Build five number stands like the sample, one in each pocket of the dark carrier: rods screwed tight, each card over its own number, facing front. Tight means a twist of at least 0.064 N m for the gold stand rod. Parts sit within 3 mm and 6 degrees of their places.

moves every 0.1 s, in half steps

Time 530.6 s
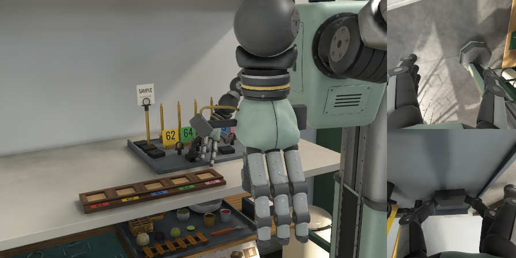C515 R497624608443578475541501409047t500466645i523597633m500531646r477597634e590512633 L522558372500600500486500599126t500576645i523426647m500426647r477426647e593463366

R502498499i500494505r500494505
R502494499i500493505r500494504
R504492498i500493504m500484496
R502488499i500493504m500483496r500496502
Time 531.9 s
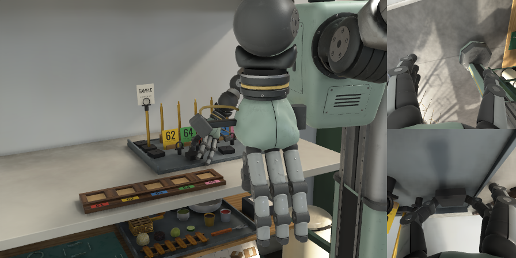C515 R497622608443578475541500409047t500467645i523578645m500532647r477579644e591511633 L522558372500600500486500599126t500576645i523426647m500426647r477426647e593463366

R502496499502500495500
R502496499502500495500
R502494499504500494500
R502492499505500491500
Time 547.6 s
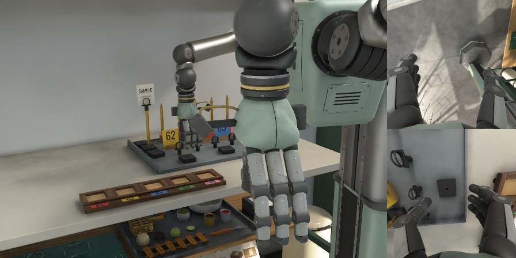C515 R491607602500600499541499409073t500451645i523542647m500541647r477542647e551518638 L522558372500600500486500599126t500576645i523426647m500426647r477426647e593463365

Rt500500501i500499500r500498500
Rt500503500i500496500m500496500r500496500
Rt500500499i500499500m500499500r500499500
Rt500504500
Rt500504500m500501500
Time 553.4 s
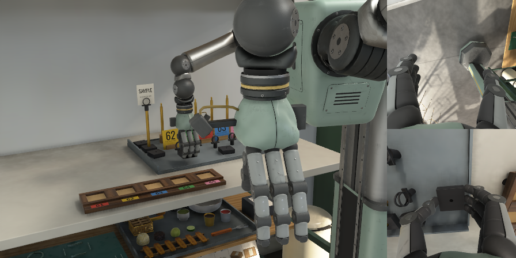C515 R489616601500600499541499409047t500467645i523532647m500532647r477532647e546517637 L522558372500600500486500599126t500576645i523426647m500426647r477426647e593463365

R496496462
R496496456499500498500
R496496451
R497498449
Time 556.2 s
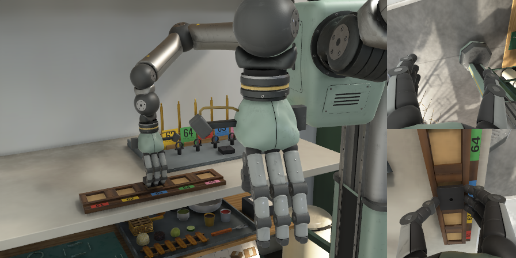C515 R464617541501600498541498409047t500467645i523532647m500532647r477532647e491514602 L522559372500600500486500599126t500576645i523426647m500426647r477426647e593463365

hold
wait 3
R502498504
R502500505502502499500
R502502505
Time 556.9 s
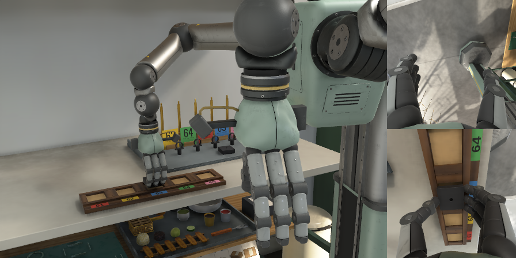C515 R464617541501600499540499408047t500467645i523532647m500532647r477532647e491514602 L522559372500600500486500599126t500576645i523426647m500426647r477426647e593463365

R503504503502502499500
R503506503
R503506501
R503504501
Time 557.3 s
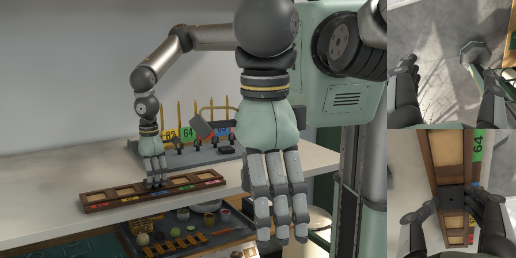C515 R464619541502600500540499408047t500467645i523532647m500532647r477532647e490515602 L522559372500600500486500599126t500576645i523426647m500426647r477426647e593463365

R502502499
hold
hold
R501498502
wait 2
R503500501t500507499i500496499m500496499r500496499
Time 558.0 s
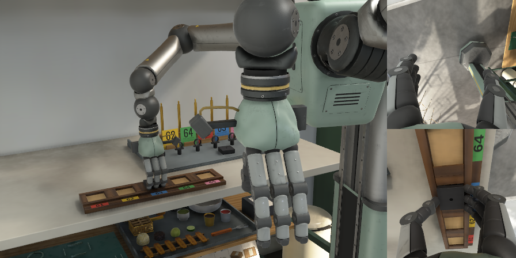C515 R464619541502600500540499408047t500467645i523532647m500532647r477532647e490515601 L522559372500600500486500599126t500576645i523426647m500426647r477426647e593463365

Rt500499500i500499500m500499500r500499500
Ri500501500m500501500r500501500
Ri500501500m500501500
Rt500500499i500502500m500502500r500502500
Rt500499500m500502500r500502500
Rt500495500i500505500m500506500r500506500
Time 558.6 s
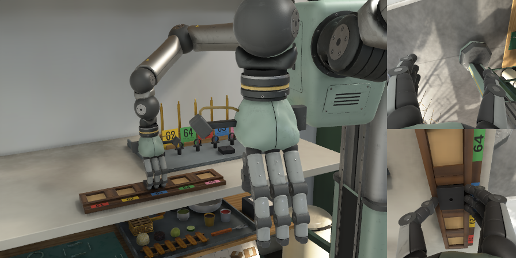C515 R464619541501600500540499408051t500464645i523533647m500533647r477533647e490515601 L522559372500600501486500599126t500576645i523426647m500426647r477426647e593463365

Rt500494500i500505500m500508500r500508500
Rt500496500
Rm500505499r500506500
hold
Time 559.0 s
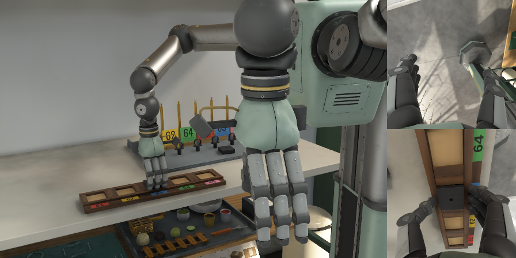C515 R464620541501600500540499408063t500460645i523538647m500540647r477540647e490515601 L522559372500600501486500599126t500576645i523426647m500426647r477426647e593463365

Rm500500499r500502500
Rm500498500r500500499
R501498502r500497500
Rm500498501
hold
Rt500501500i500499500m500498500
R501492502t500502500m500499500
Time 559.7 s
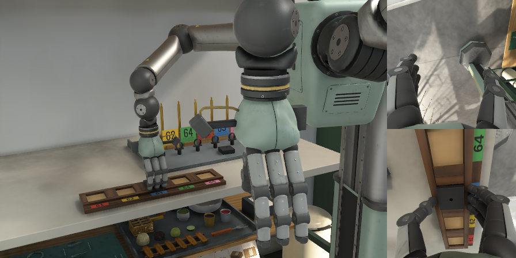C515 R464620541502600500540499408061t500460645i523538647m500539647r477539647e490515601 L522559372500600500486500599126t500576645i523426647m500426647r477426647e593463365

R501484502t500507500i500496500m500497500r500497500e497486499
R503472501501498502500t500511498i500494499m500495499r500495499
R502464504t500499500i500500499m500499500r500499500
R501458513499496503500t500496500i500502500
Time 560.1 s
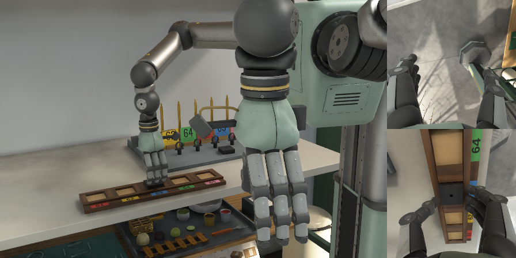C515 R464614542501600500541500409051t500467644i523534646m500535646r477536646e491512602 L522559372500600501486500599126t500576645i523426647m500426647r477426647e593463365

R502460525
R502472549500494500500
R501488572500494500500
R500496583500494500500
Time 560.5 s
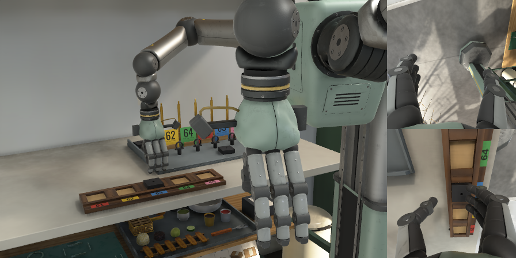C515 R464608551500600500544500410057t500462645i523537647m500536647r477537647e497509610 L522559371500600501486499599126t500576645i523426647m500426647r477426647e593463365

R498500586500494500500
R499500588500492500500
R501498587500492500500e552498543
R500496585500494500500
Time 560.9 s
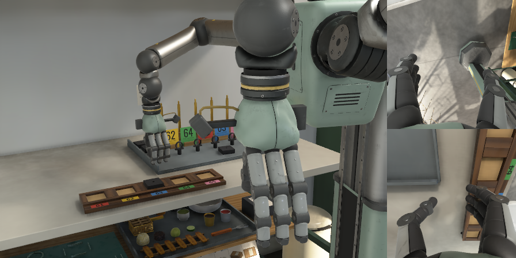C515 R464609570500600499549499413057t500462645i523537647m500536647r477537647e509510621 L522559372500600500486500599126t500576645i523426647m500426647r477426647e593463365

R498496586500494500500
R498498584500494500500
R497498587500494500500
R498496584500494500500
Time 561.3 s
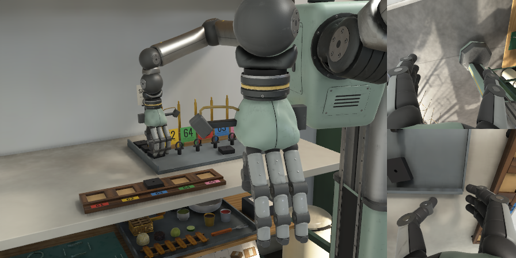C515 R463608588500600498553498415057t500461645i523537647m500536647r477537647e519511627 L522558372500600500486500599126t500576645i523426647m500426647r477426647e593464365

R499496581500494500500
R498498586500492500500
R498502586e525498511
R498510575503496501500
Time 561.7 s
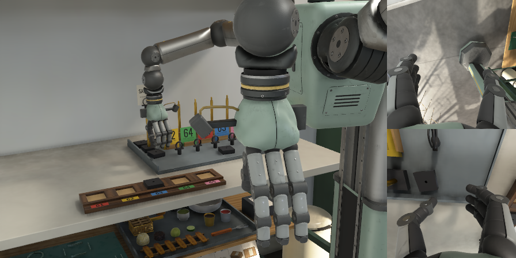C515 R462608607501600498557498418057t500461645i523537647m500536647r477537647e526512631 L522558372500600500486500599126t500576645i523426647m500426647r477426647e593463365

R494516562501496502500
R494522546
R493522534
R494518522
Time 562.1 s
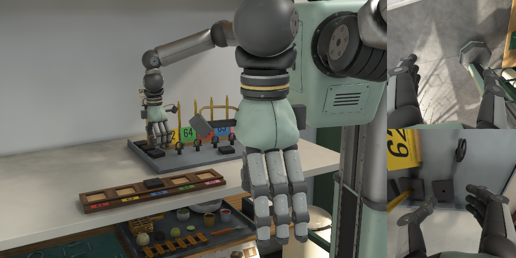C515 R461613618500600498559498419057t500461645i523537647m500536647r477537647e527513631 L522558372500600500486500599126t500576645i523426647m500426647r477426647e593463365

R498510514
hold
hold
R502498499
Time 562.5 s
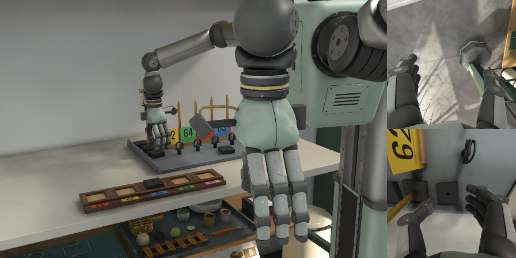C515 R460614620500600498558498419057t500461645i523537647m500536647r477537647e526513631 L522558372500600500486500599126t500576645i523426647m500426647r477426647e593463365

hold
hold
R502502499
R503506501
R501510502502500499500
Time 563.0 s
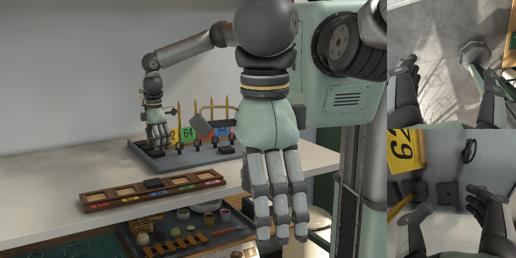C515 R460615620500600498558498419057t500461645i523537647m500536647r477537647e526514631 L522558372500600500486500599126t500576645i523426647m500426647r477426647e593463365

R499516503
R499520503
R501522502
R501520502
